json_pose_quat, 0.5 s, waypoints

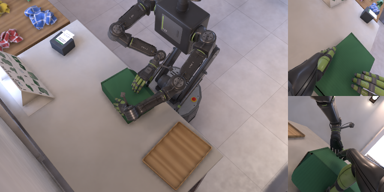R 428 92 885, 54 8 -84, 83 13 55, 96, tips 16 -14 121, 21 106 124, 4 107 126, -13 107 121, -28 104 102. L 537 103 891, -81 -26 -52, -56 61 57, 30, tips 55 -104 75, 26 -145 96, 5 -153 102, -17 -145 98, -40 -123 85. Base. Camera 1124 794 2506, -36 -35 -87, -72 70 1
{"right": {"position": [0.428, 0.092, 0.885], "rotation": [0.186, 0.624, 0.727, 0.217], "gripper": 0.096, "thumb": [0.016, -0.014, 0.121], "index": [0.021, 0.106, 0.124], "middle": [0.004, 0.107, 0.126], "ring": [-0.013, 0.107, 0.121], "little": [-0.028, 0.104, 0.102]}, "left": {"position": [0.537, 0.103, 0.891], "rotation": [0.479, 0.430, -0.759, -0.101], "gripper": 0.030, "thumb": [0.055, -0.104, 0.075], "index": [0.026, -0.145, 0.096], "middle": [0.005, -0.153, 0.102], "ring": [-0.017, -0.145, 0.098], "little": [-0.040, -0.123, 0.085]}, "base": [0.000, 0.000, 0.000]}

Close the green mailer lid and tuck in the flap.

{"right": {"position": [0.441, 0.091, 0.902], "rotation": [0.192, 0.623, 0.725, 0.222], "gripper": 0.088, "thumb": [0.013, -0.007, 0.123], "middle": [0.004, 0.107, 0.125], "ring": [-0.013, 0.107, 0.122]}, "left": {"position": [0.535, 0.104, 0.890], "rotation": [0.480, 0.428, -0.759, -0.103], "gripper": 0.031, "thumb": [0.056, -0.104, 0.075], "index": [0.027, -0.146, 0.092], "ring": [-0.017, -0.144, 0.097]}}
